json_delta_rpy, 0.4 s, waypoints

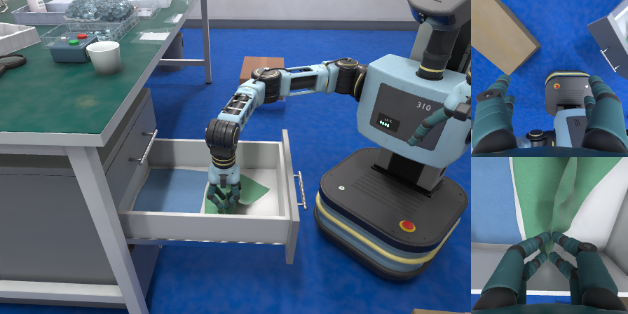R 596 -236 407, 1 0 -100, -73 68 -1, 0, tips 18 -5 132, 19 10 132, -19 6 132, -19 -11 132. L 386 182 699, 0 0 -100, 0 -100 0, 112, tips 19 66 131, 19 -66 131, -19 -66 131, -19 66 131. Camera 1017 280 1059, -53 -59 -60, -74 67 0

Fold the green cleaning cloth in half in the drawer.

{"right": {"position": {"x": -43.8, "y": 42.4, "z": 1.8}, "rotation": {"roll": 0.2, "pitch": 0.4, "yaw": -5.8}, "thumb": {"thumb_x": -0.1, "thumb_y": 11.4, "thumb_z": -5.1}, "index": {"index_x": 0.0, "index_y": -18.1, "index_z": -8.1}, "middle": {"middle_x": 0.0, "middle_y": -17.1, "middle_z": -8.8}, "ring": {"ring_x": 0.0, "ring_y": 16.2, "ring_z": -7.1}}, "left": {"rotation": {"roll": 0.0, "pitch": -0.1, "yaw": 0.0}}}
